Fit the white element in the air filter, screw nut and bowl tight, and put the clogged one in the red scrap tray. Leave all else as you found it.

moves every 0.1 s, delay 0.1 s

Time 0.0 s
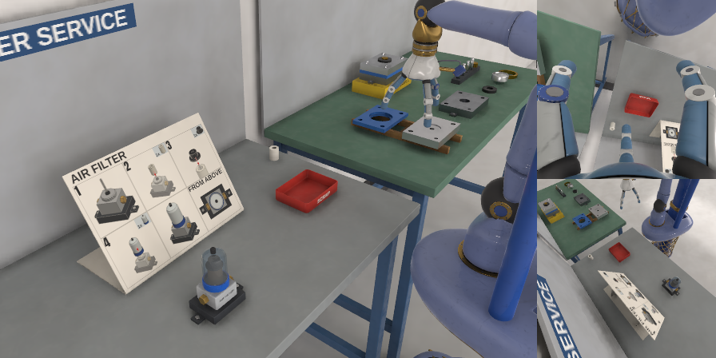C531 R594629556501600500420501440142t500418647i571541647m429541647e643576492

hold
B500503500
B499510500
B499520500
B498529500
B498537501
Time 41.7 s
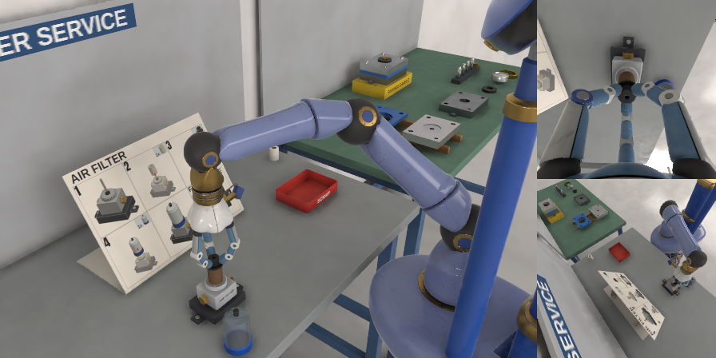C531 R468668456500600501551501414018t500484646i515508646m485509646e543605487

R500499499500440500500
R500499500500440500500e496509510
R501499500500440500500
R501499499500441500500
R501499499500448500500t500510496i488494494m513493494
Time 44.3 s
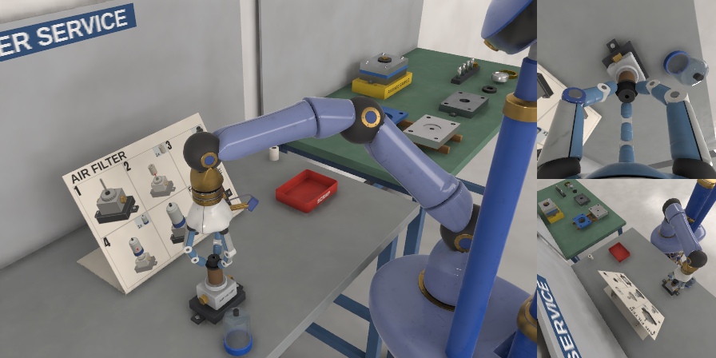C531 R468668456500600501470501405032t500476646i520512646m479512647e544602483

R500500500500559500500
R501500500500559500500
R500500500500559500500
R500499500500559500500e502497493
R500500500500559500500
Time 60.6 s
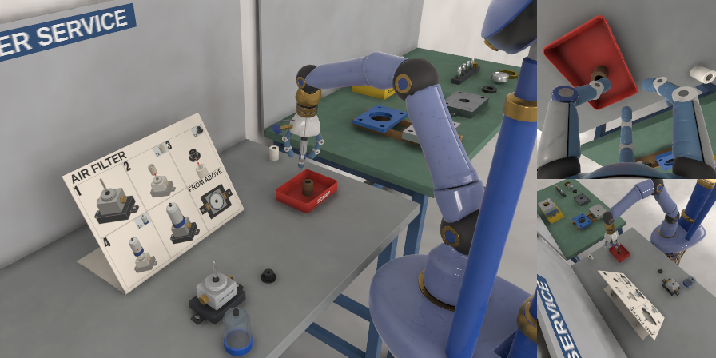C531 R519675578492599510517491598052t500466646i529517646m471517647e576594512

R478505554504551517500
R478509551503551519500e484527519
R481512547502551520500e486526517
R485513540501545519500
R488513531500534517500
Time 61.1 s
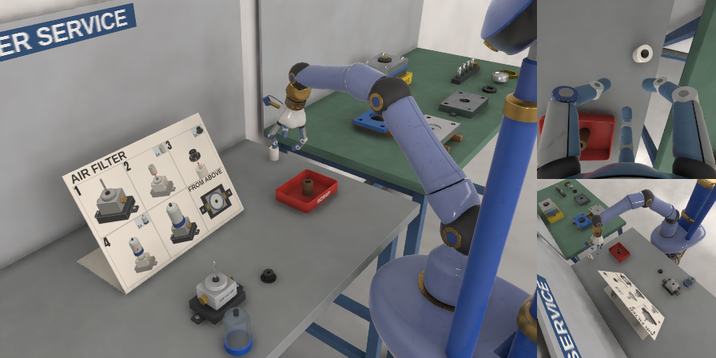C531 R508677606481594527590506544052t500466646i529517646m471517647e566608522

R492511520500521512500
R496509512501510505500
R498506506
R499504504
R500503502
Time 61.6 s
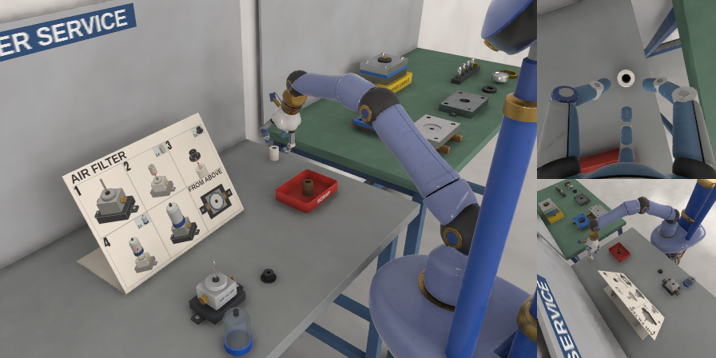C531 R504682616476591535597521511052t500466646i529517646m471517647e563615526

hold
hold
hold
R499501501
R497509504t500501500i499499500m502498499
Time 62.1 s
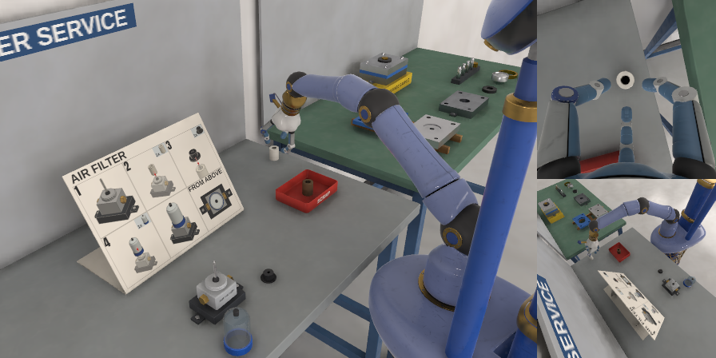C531 R504683617476591535597521511052t500466646i529517646m471517647e562616527

R495517506t500505499i493496498m508495498
R494521507t500501500i499499500m502499500
R494519507t500505499i494496498m506497498
R495515505t500500501i501500501m500500501
R497510503t500503501i498499501m502499501
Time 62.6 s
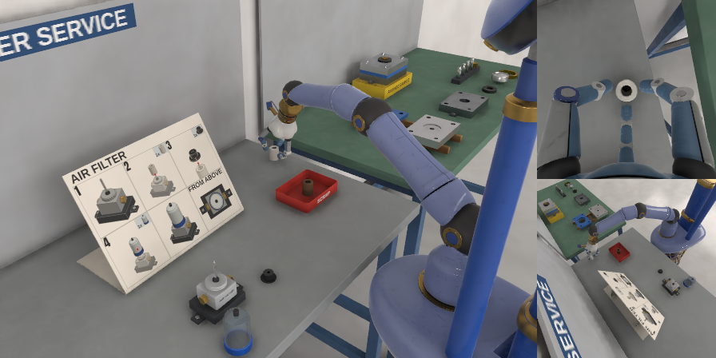C531 R501691620476591535597521511042t500470646i525514645m476514645e560623530

R499504502t500503501i499499502m501499502
Rt500505501i497498501m503498501
Rt500505500i496498500m504497500
Rt500506500i495497500m505497500
Rt500506500i495497500m505497500
